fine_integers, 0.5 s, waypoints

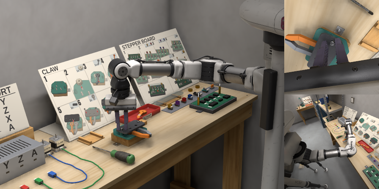R 654 385 74, 0 0 -100, 47 88 0, 17. Camera -815 1041 796, 84 -42 -35, -46 -89 -3
65385,38538,7449,7654,30429,-31,1708

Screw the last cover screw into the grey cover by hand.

65367,38574,7445,-10836,29498,-9,1707
